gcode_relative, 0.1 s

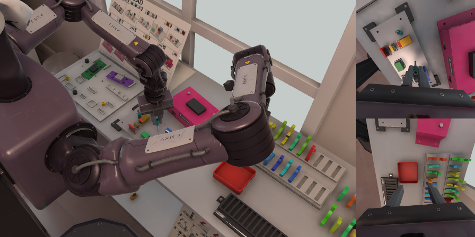R 524 -311 203, 0 1 -100, 99 13 0, 60. L 439 -5 79, 1 0 -100, 87 -50 1, 11. Base. Camera -73 -594 1038, 46 44 -77, 69 -73 0

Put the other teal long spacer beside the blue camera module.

T2 G91 G1 X0.0 Y-0.3 Z-5.6 A0.0 B0.0 C0.0 S0.2
